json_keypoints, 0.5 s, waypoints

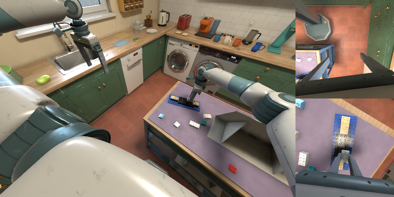R 720 -1 922, -1 0 -100, 98 17 -1, 30. L 400 543 1204, 0 0 -100, 0 100 0, 128. Base. Camera 121 42 1529, 54 32 -78, 51 -86 0
{"right": {"points": [720.7, -0.5, 1041.7, 694.9, -4.9, 921.9, 744.5, 3.9, 921.5]}, "left": {"points": [400.3, 543.6, 1323.9, 399.9, 617.3, 1203.8, 400.1, 469.3, 1204.1]}, "base": [0.0, 0.0, 0.000]}

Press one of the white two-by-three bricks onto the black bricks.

{"right": {"points": [719.3, -0.3, 1033.7, 698.3, -4.1, 913.9, 738.3, 3.0, 913.6]}, "left": {"points": [400.2, 543.3, 1324.2, 399.9, 617.2, 1204.1, 400.1, 469.2, 1204.2]}, "base": [-0.1, -0.1, 0.000]}
